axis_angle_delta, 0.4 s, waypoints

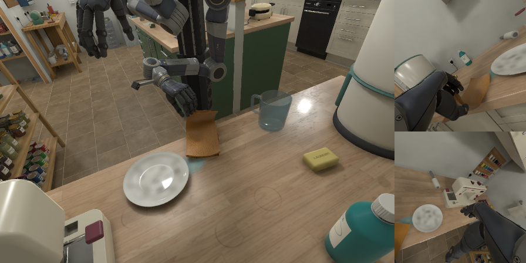R 518 62 366, 0 0 -100, 100 0 0, 96, tips 15 -12 123, 21 106 124, 4 106 125, -13 107 122, -28 104 102. L 390 145 79, 25 46 -85, -41 -75 -53, 34, tips 15 -22 124, 21 -71 126, 4 -72 126, -13 -72 121, -27 -73 110. Camera 917 421 487, -70 -31 -65, -33 94 -10

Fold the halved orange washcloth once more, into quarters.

right position: 0.0 0.0 0.0
left position: 2.7 1.5 0.1; rotation: -0.84 0.48 -0.26 10.7; gripper: 3.4; thumb: 0.0 0.0 0.0; index: 0.0 0.0 0.0; middle: 0.0 -0.1 0.0; ring: 0.1 0.1 0.0; little: 0.0 0.0 0.0
